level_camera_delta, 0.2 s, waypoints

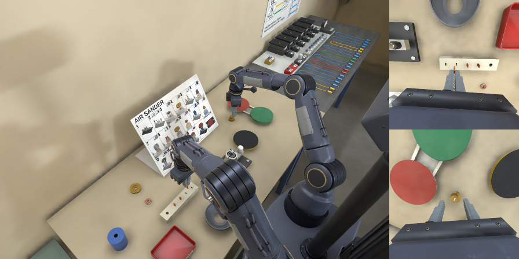R 198 907 1016, 0 100 0, 2 0 -100, 46. L -40 873 552, 0 100 0, -69 0 -72, 2. Base. Camera 969, -1 72 70, 100 1 0

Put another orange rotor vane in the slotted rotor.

R501501500500499500500 L559454545500552500498 B500500500
